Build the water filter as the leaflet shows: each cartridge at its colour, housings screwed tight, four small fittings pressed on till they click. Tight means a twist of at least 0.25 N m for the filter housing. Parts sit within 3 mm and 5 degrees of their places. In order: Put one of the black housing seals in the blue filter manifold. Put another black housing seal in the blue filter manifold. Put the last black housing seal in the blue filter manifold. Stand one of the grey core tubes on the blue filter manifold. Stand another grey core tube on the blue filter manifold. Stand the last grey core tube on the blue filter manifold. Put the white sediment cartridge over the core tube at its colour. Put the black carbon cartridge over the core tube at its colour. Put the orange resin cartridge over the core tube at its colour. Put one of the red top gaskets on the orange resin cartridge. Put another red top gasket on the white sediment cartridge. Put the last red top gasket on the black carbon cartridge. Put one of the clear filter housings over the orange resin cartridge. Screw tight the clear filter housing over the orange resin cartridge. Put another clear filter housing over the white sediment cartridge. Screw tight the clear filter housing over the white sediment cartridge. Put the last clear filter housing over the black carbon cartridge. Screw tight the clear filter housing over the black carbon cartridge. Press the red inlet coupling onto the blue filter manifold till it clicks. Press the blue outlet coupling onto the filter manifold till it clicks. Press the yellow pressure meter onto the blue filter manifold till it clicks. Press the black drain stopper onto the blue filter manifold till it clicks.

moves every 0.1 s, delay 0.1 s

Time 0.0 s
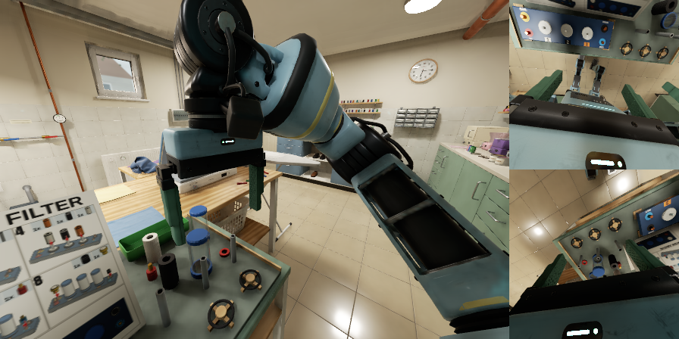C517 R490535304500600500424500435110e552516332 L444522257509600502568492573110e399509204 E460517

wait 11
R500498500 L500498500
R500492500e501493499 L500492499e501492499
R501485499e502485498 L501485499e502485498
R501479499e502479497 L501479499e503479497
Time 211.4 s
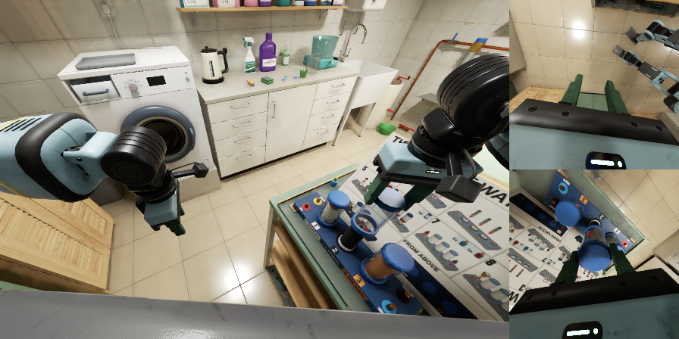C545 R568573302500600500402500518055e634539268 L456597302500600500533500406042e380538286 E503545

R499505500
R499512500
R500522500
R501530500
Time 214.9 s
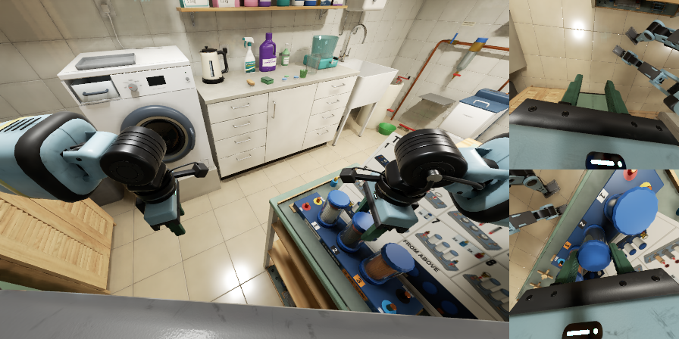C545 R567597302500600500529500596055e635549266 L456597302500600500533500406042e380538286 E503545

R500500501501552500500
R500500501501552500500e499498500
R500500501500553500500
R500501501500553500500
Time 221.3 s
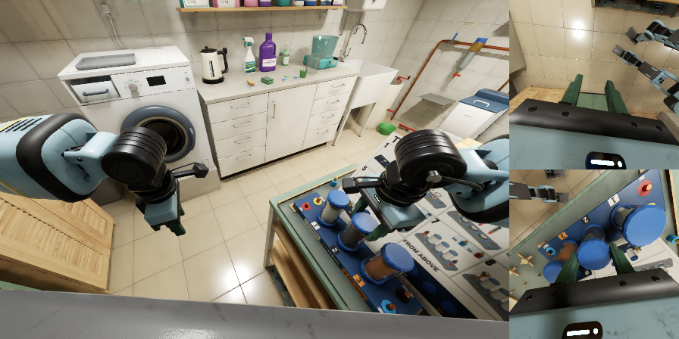C545 R568598302501600500497500600055e635550266 L456597302500600500533500406042e380538286 E503545

R498501501501555500500
R499501502501555500500
R499501502501554500500
R499501502501554500500e499498501
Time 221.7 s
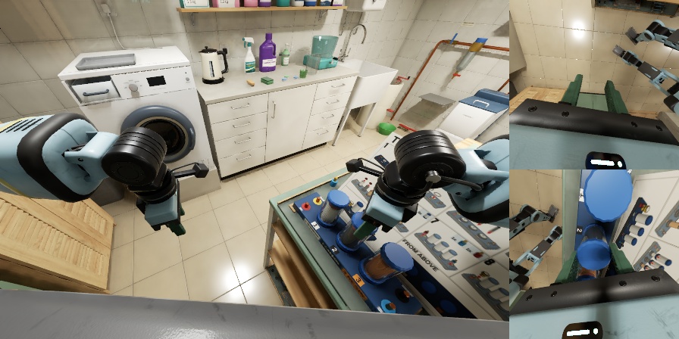C545 R568598302500600499570500571055e635550266 L456597302500600500533500406042e380538286 E503545

R499500502501555500500
R499500502501555500500
R499501502501554499500
R500500502500554499500
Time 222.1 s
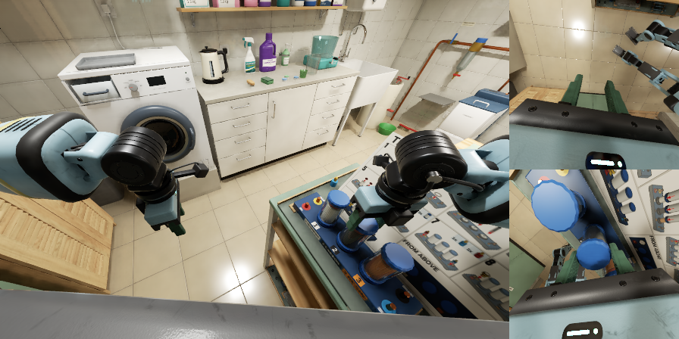C545 R568598302500600499600500498055e635549266 L456597302500600500533500406042e380538286 E503545

R500500502500555499500e500498501
R500501502500555499500
R500501502500555499500
R501501501500554499500
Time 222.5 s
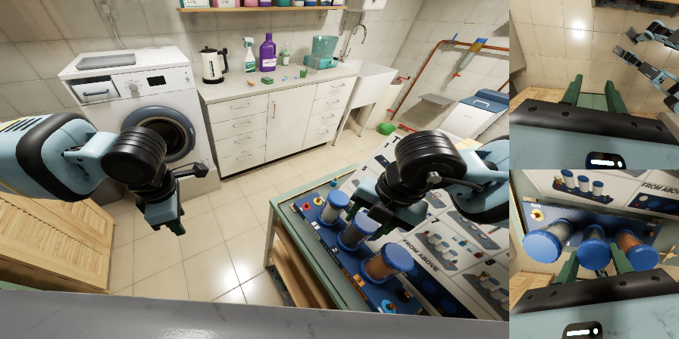C545 R568598302499600500568500426055e636550266 L456597302500600500533500406042e380538286 E503545

R501501501500552499500e501499500
R501501501500544499500
R501501501500532499515
R501501501500511499512
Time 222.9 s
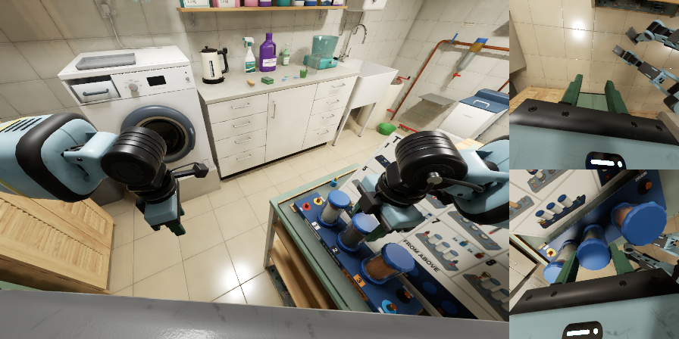C545 R568598302500600500505500400057e636549266 L456597302500600500533500406042e381538286 E503545

R500501501500490500500
R500500500500470500500
R501500499500455500500
R501501499500448500500e500497499
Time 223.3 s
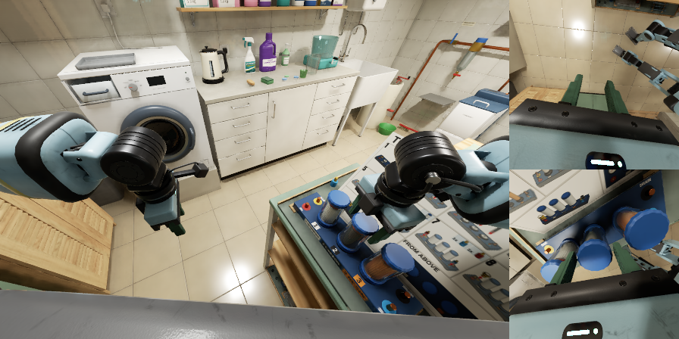C545 R568598302500600500537500407067e636550265 L456597302500600500533500406042e380538286 E503545

R500501500500447500500
R499499500500447500500
R499499500500447500500
R500499500500447500500
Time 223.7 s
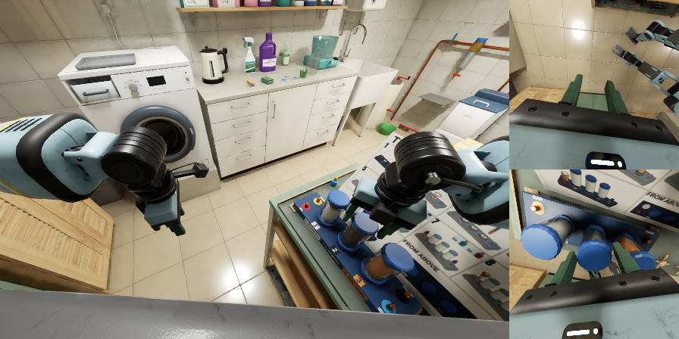C545 R568598302500600500588500452067e636550265 L456597302500600500533500406042e380538286 E503545

R500500500500447500500e499498501
R500500500500447500500
R500499500500447500500
R500499500500447500500
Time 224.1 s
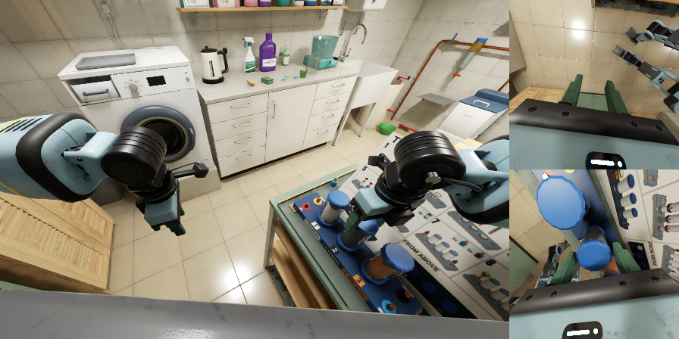C545 R568598302500600500593500537067e635550266 L456597302500600500533500406042e380538286 E503545

R500500500500447500500e500498500
R500500500500447500500
R500500500500447500500
R500501500500447500500
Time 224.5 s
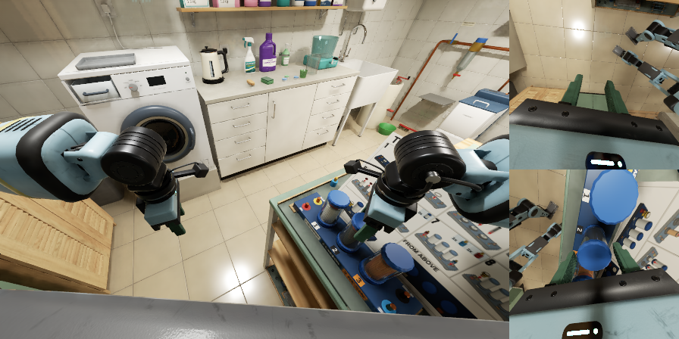C545 R568598302500600500548500588067e635549266 L456597302500600500533500406042e380538286 E503545

R501500500500447500500
R500500500500447500500e501497500
R500500500500447500500
R500500500500447500500
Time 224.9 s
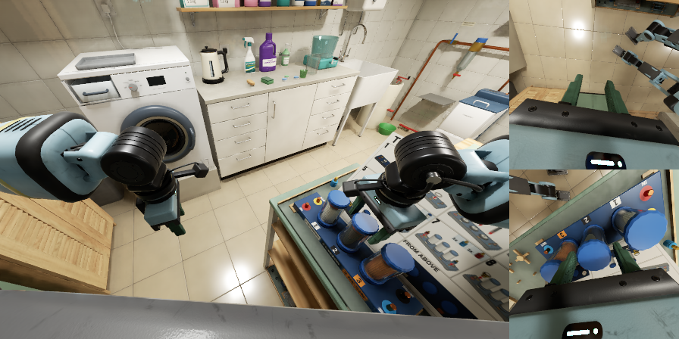C545 R568598302500600500471500596067e635549266 L456597302500600500533500406042e380538285 E503545

R500500500500447500500
R500501500500447500500
R500500500500447500500e499498500
R500499500500447500500
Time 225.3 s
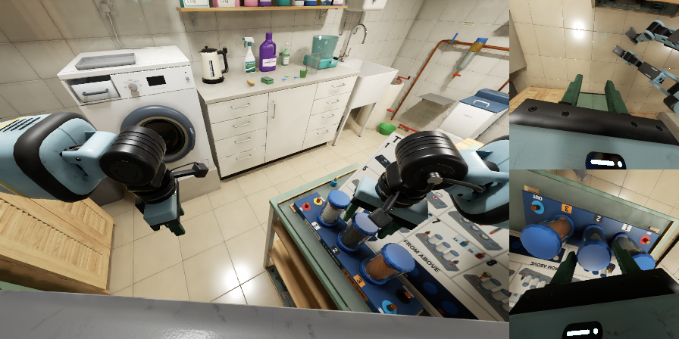C545 R568598302500600501412500547067e636550265 L456597302500600500533500406042e380538285 E503545

R500499500500449500500
R500501500499457500500
R500501500500468500500
R500501500500483500500
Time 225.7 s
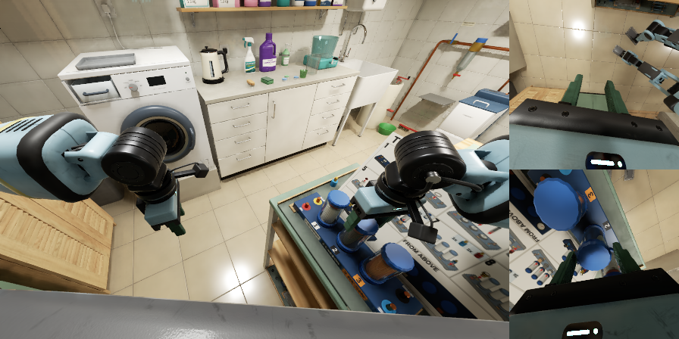C545 R568598302500600500402500481067e635550266 L456597302500600500533500406042e380538286 E503545

hold
hold
R500500500500507500479
R500500500500516500500e499496501
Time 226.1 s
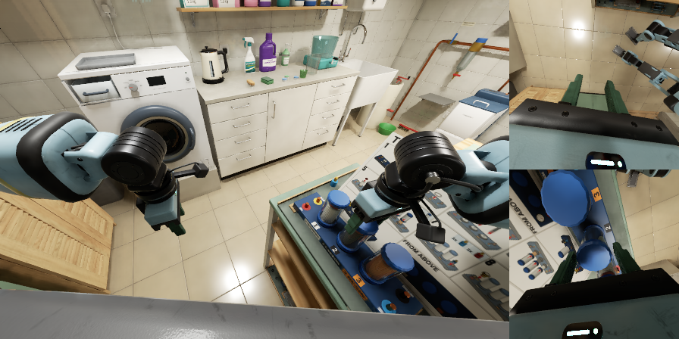C545 R568598302500600500404500473065e635550266 L456597302500600500533500406042e380538286 E503545

R500500500500531499500
R500500499500545500500
R500500499500552500500
R499500500500553499500
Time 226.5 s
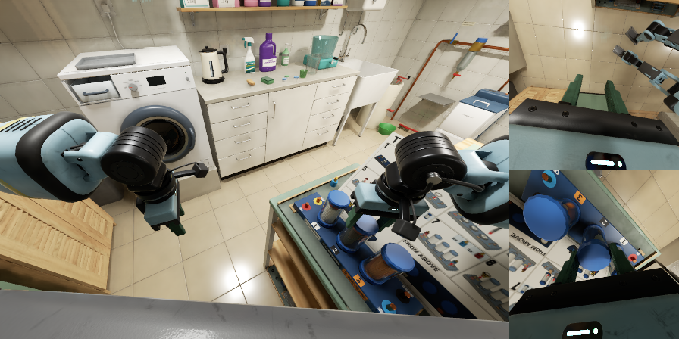C545 R568598302500600500403500524055e636549265 L456597302500600500533500406042e380538285 E503545

R499500500500553500500e498498502
R499500499500553500500
R499500500500553500500
R499500500500553500500
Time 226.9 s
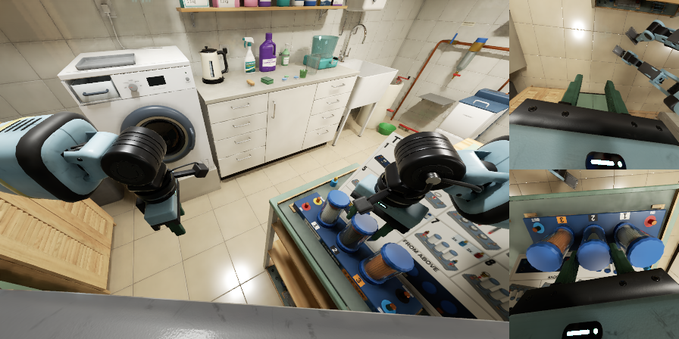C545 R568598302500600500449500586055e636549265 L456597302500600500533500406042e380538286 E503545

R499500500500553500500
R499500500500553500500e499498501
R499500500500553500500
R499500500500553500500
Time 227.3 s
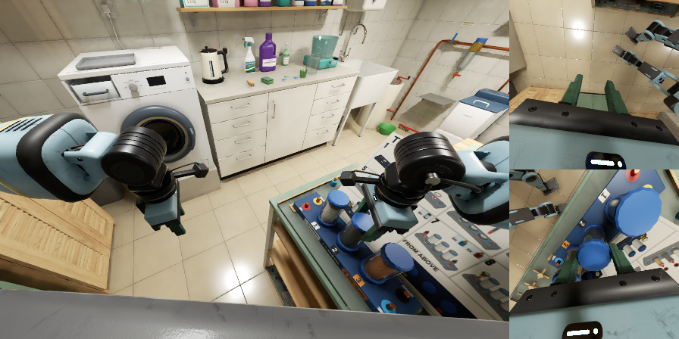C545 R568599302500600500524500597055e635550266 L456597302500600500533500406042e380538286 E503545

R499500500500553500500
R499500500500553500500e500499501
R499500500500553500500
R499500500500553500500
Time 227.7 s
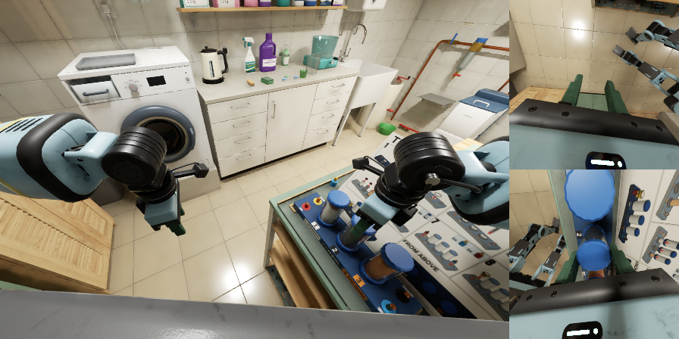C545 R568598302500600500586500551055e635550266 L456597302500600500533500406042e380538286 E503545

R499500500500553500500
R499500501500553500500e500499501
R499500500500553500500
R499500500500553500500
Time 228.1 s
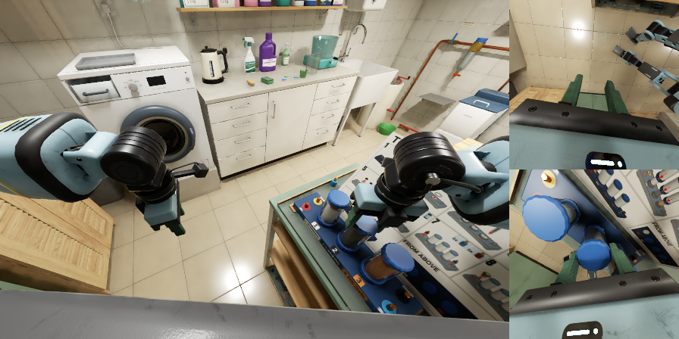C545 R568598302500600500597500475055e635550266 L456597302500600500533500406042e380538286 E503545

R499501500500553500500
R499501500500553500500e500499500
R499501500500553500500
R499501500500552500500
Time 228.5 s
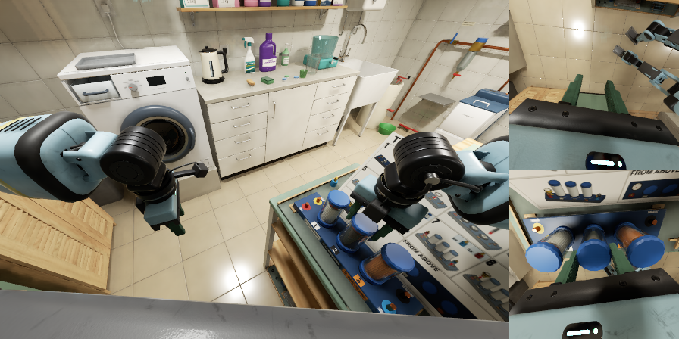C545 R568599302500600500551500414055e635550266 L456597302500600500533500406042e380538286 E503545

R499501500500543500500
R500501500500530500514
R500501500500511500512
R500500500500491500500
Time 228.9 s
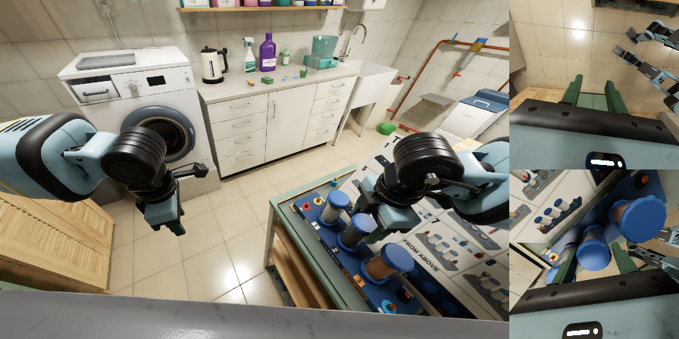C545 R568599302500600500498500400069e635550266 L456597302500600500533500406042e380538286 E503545

R500500500500469500500e500497500
R500500500500453500500
R500500500500447500500
R500500500500446500500
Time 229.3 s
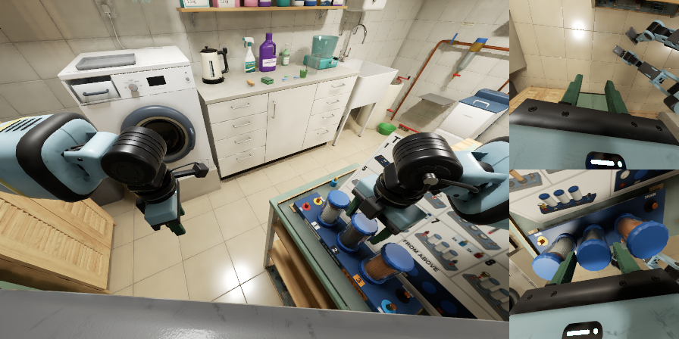C545 R568599302500600499547500412067e635550266 L456597302500600500533500406042e380538286 E503545

R500500500500446500500e500498500
R500500500500445500500
R500500501500445500500
R500500501500446500500
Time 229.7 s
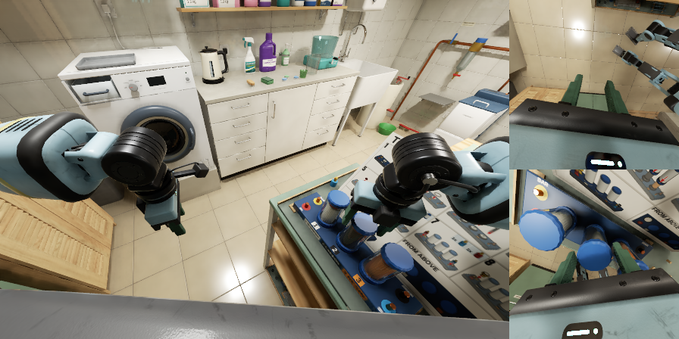C545 R567599302500600499596499473067e635550266 L456597302500600500533500406042e380538286 E503545

R500500500500446500500
R500501499500446500500e501497499
R500501499500446500500
R500499500500445500500
